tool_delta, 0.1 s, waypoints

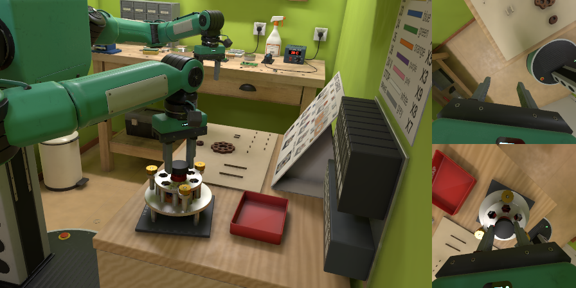R -61 372 706, 0 100 0, -84 0 -54, 43. L -10 320 1340, 0 100 0, -84 0 -54, 60. Camera 503, 2 41 91, 100 -6 0

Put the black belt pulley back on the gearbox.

R500500504499500501493 L500500500500500501501
